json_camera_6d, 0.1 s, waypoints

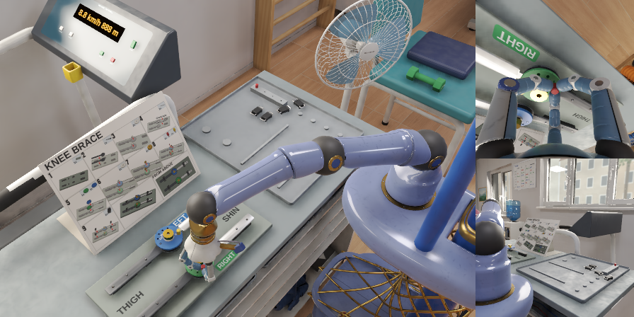R -90 289 1217, -5 71 70, -59 55 -59, 8, tips 0 -12 132, 10 6 132, -10 6 132. Base. Camera 1138, 1 -69 -72
{"arm": {"position": [-0.090, 0.289, 1.217], "rotation": [0.805, 0.442, -0.396, -0.592, 0.547, -0.592], "gripper": 0.008, "thumb": [0.000, -0.012, 0.132], "index": [0.010, 0.006, 0.132], "middle": [-0.010, 0.006, 0.132]}, "base": [0.000, 0.000, 0.000]}

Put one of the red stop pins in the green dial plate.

{"arm": {"position": [-0.089, 0.290, 1.218], "rotation": [0.801, 0.444, -0.401, -0.596, 0.541, -0.593], "gripper": 0.000, "thumb": [0.000, -0.008, 0.130], "index": [0.006, 0.004, 0.130], "middle": [-0.005, 0.003, 0.128]}, "base": [0.000, 0.000, 0.000]}
